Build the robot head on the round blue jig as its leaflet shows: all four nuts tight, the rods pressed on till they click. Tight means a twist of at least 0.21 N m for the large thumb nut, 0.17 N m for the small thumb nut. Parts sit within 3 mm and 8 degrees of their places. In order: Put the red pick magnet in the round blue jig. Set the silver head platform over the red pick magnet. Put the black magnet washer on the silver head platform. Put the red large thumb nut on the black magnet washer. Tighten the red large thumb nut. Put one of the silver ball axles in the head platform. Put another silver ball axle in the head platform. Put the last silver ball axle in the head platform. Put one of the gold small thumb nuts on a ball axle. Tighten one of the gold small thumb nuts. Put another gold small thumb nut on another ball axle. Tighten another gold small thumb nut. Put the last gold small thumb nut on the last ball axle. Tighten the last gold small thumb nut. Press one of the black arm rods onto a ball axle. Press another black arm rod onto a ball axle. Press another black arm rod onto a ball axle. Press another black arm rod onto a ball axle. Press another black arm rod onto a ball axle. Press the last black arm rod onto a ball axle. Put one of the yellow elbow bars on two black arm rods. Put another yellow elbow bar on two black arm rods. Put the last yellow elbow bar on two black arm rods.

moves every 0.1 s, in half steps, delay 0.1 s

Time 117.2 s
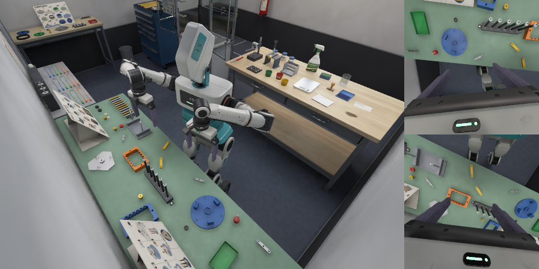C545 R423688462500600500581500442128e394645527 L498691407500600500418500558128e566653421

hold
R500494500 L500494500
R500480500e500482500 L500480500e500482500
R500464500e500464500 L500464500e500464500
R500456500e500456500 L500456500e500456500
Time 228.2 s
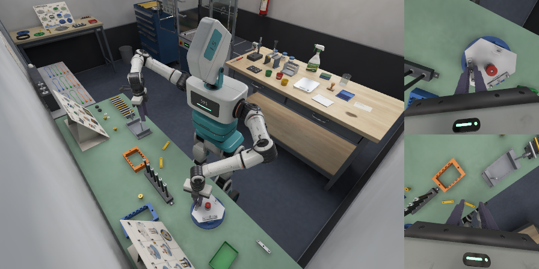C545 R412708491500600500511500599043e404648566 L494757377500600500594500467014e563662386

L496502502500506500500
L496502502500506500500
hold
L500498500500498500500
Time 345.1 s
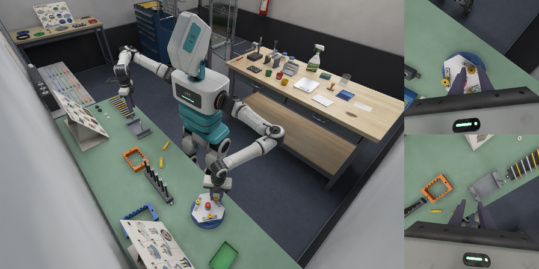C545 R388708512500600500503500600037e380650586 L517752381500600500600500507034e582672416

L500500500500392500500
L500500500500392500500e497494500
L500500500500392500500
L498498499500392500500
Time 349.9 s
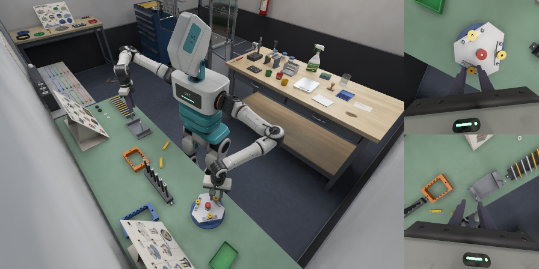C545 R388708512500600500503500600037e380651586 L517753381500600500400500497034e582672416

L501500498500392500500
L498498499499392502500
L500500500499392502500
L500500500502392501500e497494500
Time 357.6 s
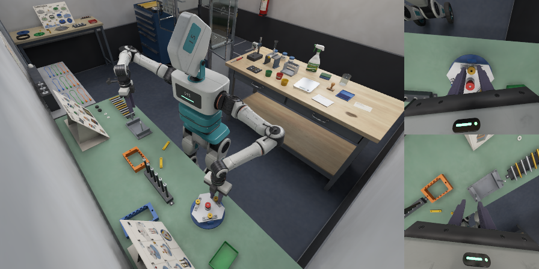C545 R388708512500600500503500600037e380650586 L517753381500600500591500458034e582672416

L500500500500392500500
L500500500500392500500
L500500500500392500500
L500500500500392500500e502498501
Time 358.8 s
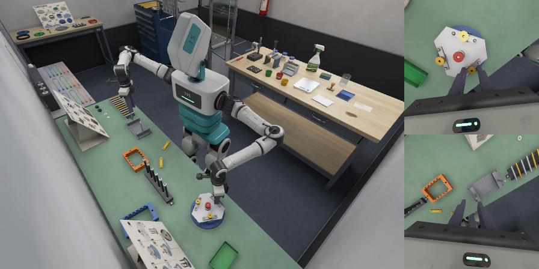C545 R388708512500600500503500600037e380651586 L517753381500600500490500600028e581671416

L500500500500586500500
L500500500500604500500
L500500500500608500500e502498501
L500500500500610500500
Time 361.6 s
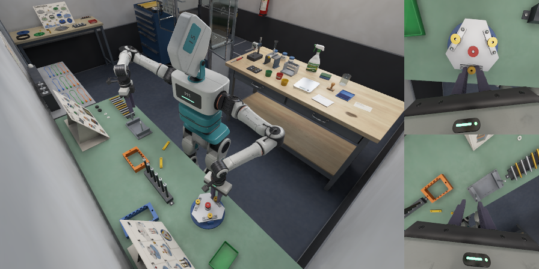C545 R388708512500600500503500600037e380651586 L517753381499600500432499574024e582673416

L500502500498522499500
hold
hold
L500502500500498500515
L500502500500490500510
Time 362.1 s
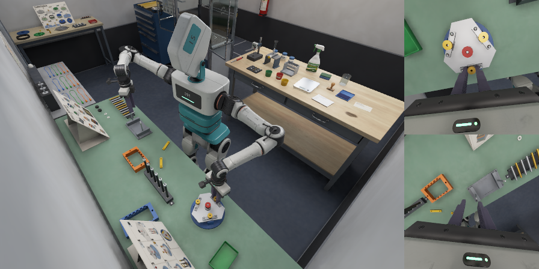C545 R388708512500600500503500600037e380651586 L517753381499600500440500580024e582672416

L500502500500454500500
L500502500500414500500
L498500499500396500500
L498498499500394500500
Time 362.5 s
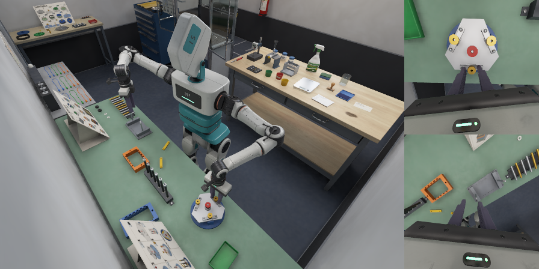C545 R388708512500600500503500600037e380651586 L517754381500600500412500547034e582672416

L500500500500394500500
L500500500500394500500e498496499
L500500500500394500500
L498500499499394502500
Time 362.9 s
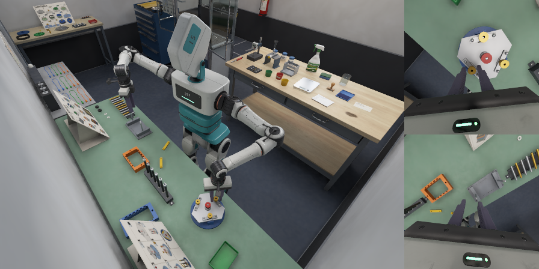C545 R388708512500600500503500600037e380650586 L517753381500600500405500469034e581672416

L500500500500394503500
L500500500502394501500e502498501
L500500500500394500500
L498498499500394500500
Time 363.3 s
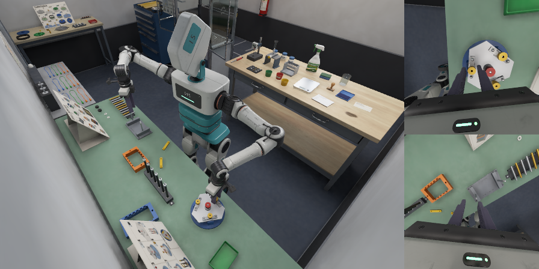C545 R388708512500600500503500600037e380650586 L517753381500600500456500410034e581672416

L500500500500394500500e502498501
L500500500500394500500
L500500500500394500500
L500500500500394500500
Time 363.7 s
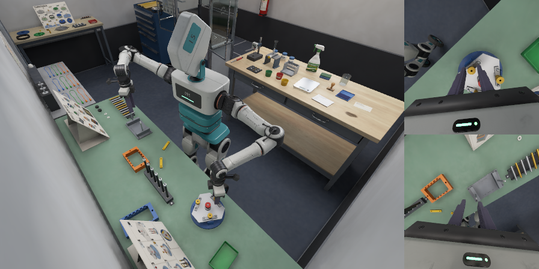C545 R388708512500600500503500600037e380650586 L517753381500600500534500406034e581672416

L500500500499394502500e499496502
L500500500499394502500
L500498500500394500500
L502500501500394500500
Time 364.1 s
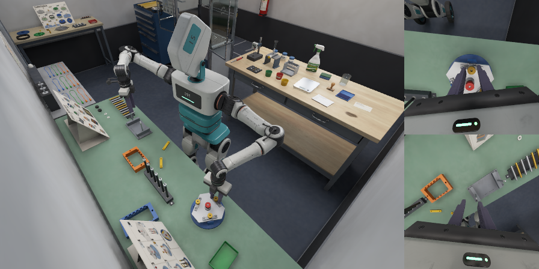C545 R388708512500600500503500600037e380651586 L517753381500600500591500459034e582672416

L500502500500394500500
L500500500500394500500e500494500
L500500500500396500500
L500500500500396500500
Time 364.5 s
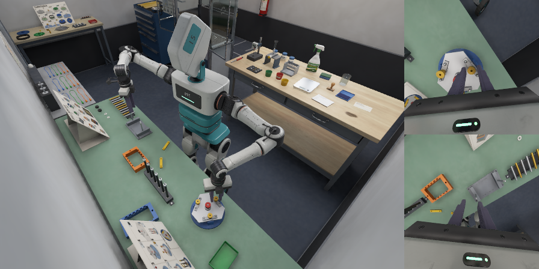C545 R388708512500600500503500600037e380650586 L517753381500600500589500546034e581671416

L500502500502394501500
L500500500500400500466
L500500500500438500500
L500500500500484500500
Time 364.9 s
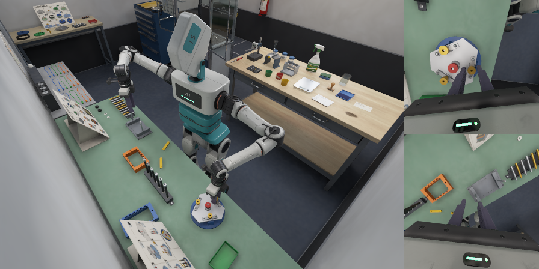C545 R388708512500600500503500600037e380651586 L517753381500600500543500590034e581672416

L500500500500538500500
L500500500500582500500e502496501
L500500500500602500500
L500500500500604500500
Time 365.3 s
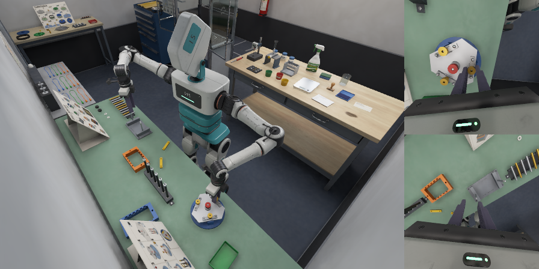C545 R388708512500600500503500600037e380650586 L517753381500600500573500568024e581672416

L500500500500604500500
L500500500500604500500e497496500
L500500500500602500500
L500500500500602500500
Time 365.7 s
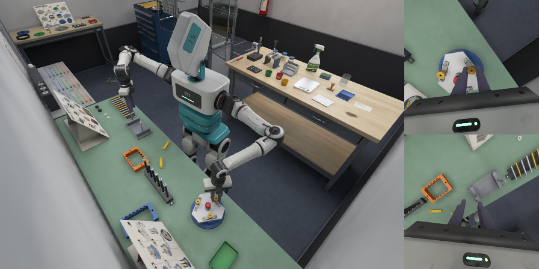C545 R388708512500600500503500600037e380651586 L517753381500600500599500487024e581672416

L500500500498604499500
L500500500498604499500
L500500500500604500500e500496500
L500500500500604500500
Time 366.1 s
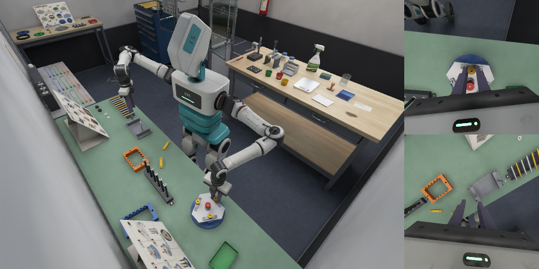C545 R388708512500600500503500600037e380651586 L517753381500600500568500427024e582672416

L500500500500602500500
L500500500500602500500
L500500500498604499500
L500500500498604499500e500498500
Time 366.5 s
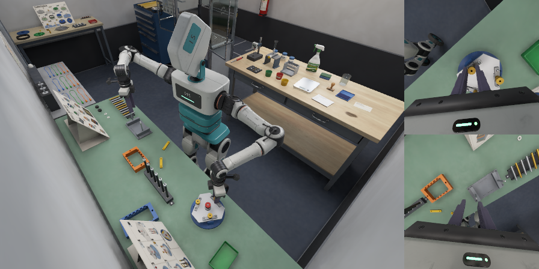C545 R388708512500600500503500600037e380651586 L517753381500600500498500400024e582672416

L500500500500604500500
L500500500500598500500
L500500500500562500500
L500500500500524500500
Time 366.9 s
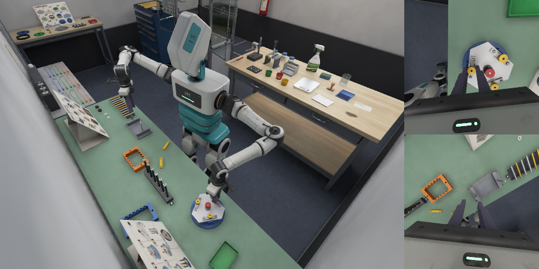C545 R388708512500600500503500600037e380650586 L517753381499600500433500426024e582672416

hold
hold
L500500500500502500515
L500500500500502500513
hold
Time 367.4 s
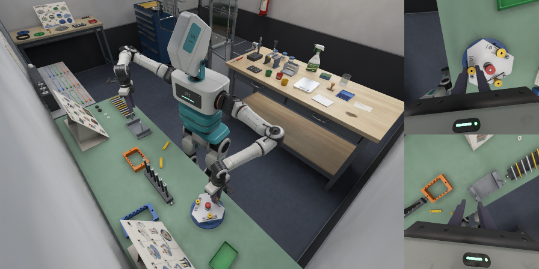C545 R388708512500600500503500600037e380650586 L517753381499600500430500429024e582672416

hold
hold
hold
L500474500500500500491
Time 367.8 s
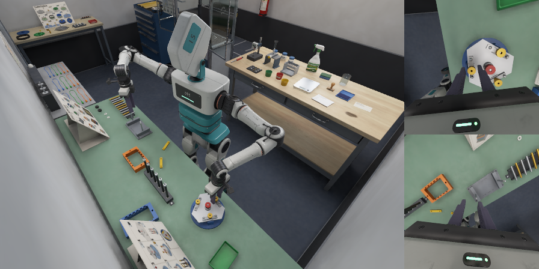C545 R388708512500600500503500600037e380650586 L517754381499600500429500429037e582672416

L492448501500502500500
L466434505500506500500e480474490
L439432510498510499500
L415440512500514497500
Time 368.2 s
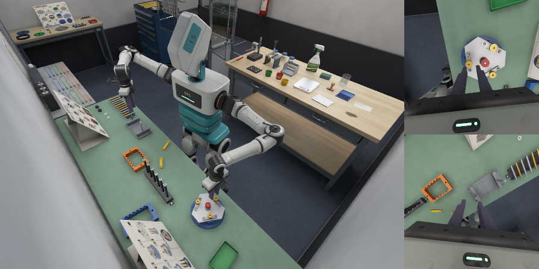C545 R389708512500600500503500600037e380651586 L510740381499600499426499432028e578668414

L399452516501516498500
L391458517502518501500
L391462517502520501500
L391466517500520500500e405466485
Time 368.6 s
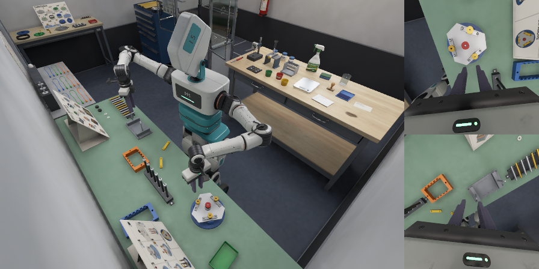C545 R388708512500600500503500600037e380650586 L487731385500600500418501443028e558660407

L389468516499518502500
L392468516499516502500
L399474516499516502500
L412484513499512502500
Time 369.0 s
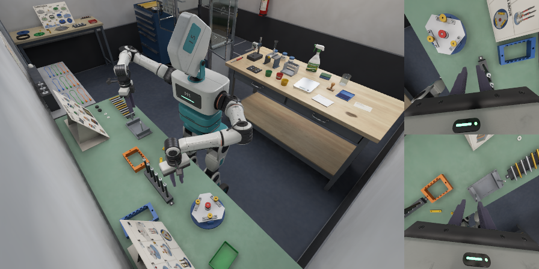C545 R388708512500600500503500600037e380651586 L463724388500600500411500454028e536655407

L427492512500508500500
L451504506499506502500
L470512503499504502500
L487510501
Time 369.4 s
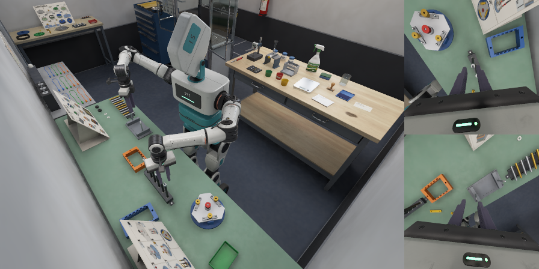C545 R388708512500600500503500600037e380651586 L452724390501600500409501459028e524656408

L496502499
hold
hold
L500500500
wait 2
L501516498
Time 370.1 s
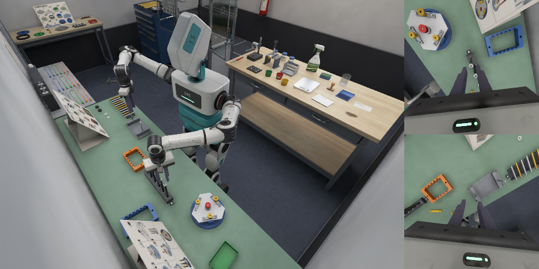C545 R388708512500600500503500600037e380651586 L451725390500600500409500459028e524656408

L504532495
L505544496502500501500
L501546498
L500538500e500512497
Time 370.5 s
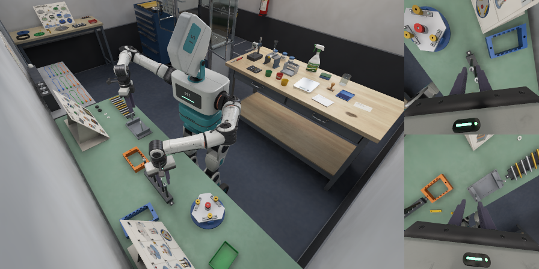C545 R388708512500600500503500600037e380651586 L452733389500600500409500459028e525660407

L500524500e500502500
L500510500
L500504500
hold
